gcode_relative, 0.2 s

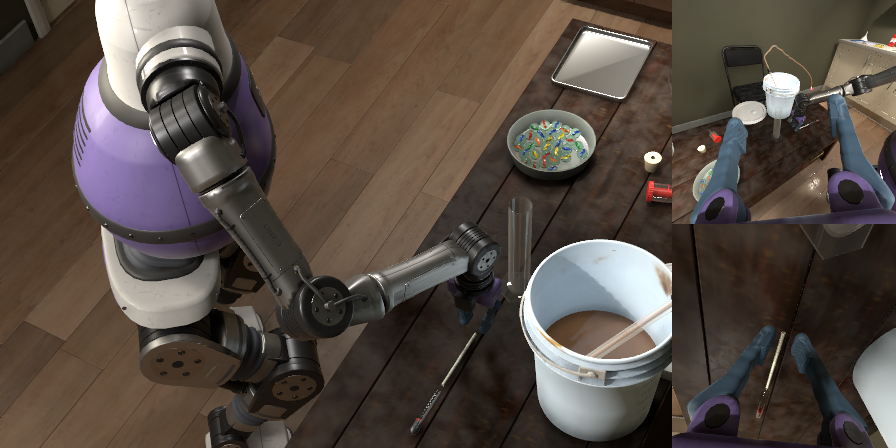R 449 -349 47, 1 2 -100, 69 -72 0, 22. L 487 78 511, 18 -97 -18, -91 -23 35, 100. Camera 88 -1483 1710, 8 65 -75, 96 -24 -11

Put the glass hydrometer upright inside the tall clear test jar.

T1 G91 G1 X0.7 Y0.7 Z-10.3
